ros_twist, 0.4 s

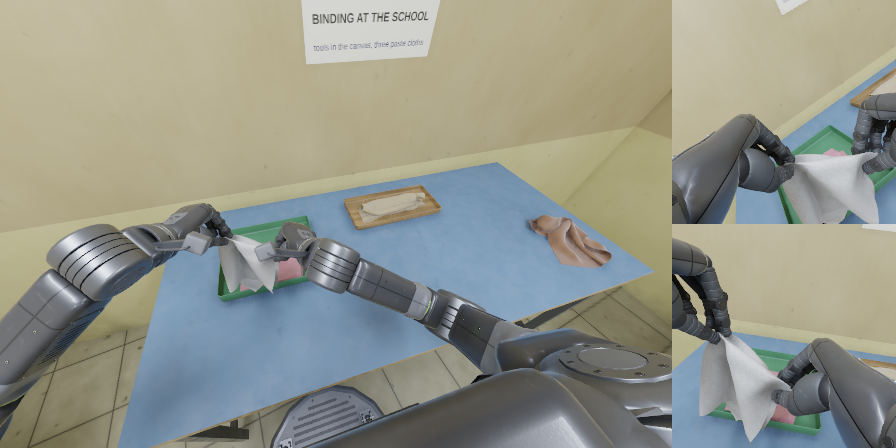R 418 22 235, 26 51 -82, 97 -16 21, 0, tips 15 36 125, 21 52 126, 4 50 126, -13 47 122, -28 49 109. L 445 122 293, 26 -26 -93, -93 19 -32, 1, tips 13 -39 124, 21 -52 126, 4 -57 124, -12 -59 121, -27 -49 109. Base. Camera 69 -21 673, 66 -19 -72, -27 -96 0

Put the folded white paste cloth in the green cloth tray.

right_twist: {linear: {x: 0.004, y: -0.017, z: 0.033}, angular: {x: -0.26, y: -0.09, z: 0.18}}
right_gripper: {position: 0.000}
right_thumb: {thumb_x: 0.000, thumb_y: 0.000, thumb_z: 0.000}
right_index: {index_x: 0.000, index_y: 0.000, index_z: 0.000}
right_middle: {middle_x: 0.000, middle_y: 0.000, middle_z: 0.000}
right_ring: {ring_x: 0.000, ring_y: 0.000, ring_z: 0.000}
right_little: {little_x: 0.000, little_y: 0.000, little_z: 0.000}
left_twist: {linear: {x: -0.018, y: 0.001, z: -0.004}, angular: {x: 0.01, y: -0.03, z: 0.00}}
left_gripper: {position: 0.000}
left_thumb: {thumb_x: 0.000, thumb_y: 0.000, thumb_z: 0.000}
left_index: {index_x: 0.000, index_y: 0.000, index_z: 0.000}
left_middle: {middle_x: 0.000, middle_y: 0.000, middle_z: 0.000}
left_ring: {ring_x: 0.000, ring_y: 0.000, ring_z: 0.000}
left_little: {little_x: 0.000, little_y: 0.000, little_z: 0.000}
cmd_vel: {linear: {x: 0.000, y: 0.000}, angular: {z: 0.000}}
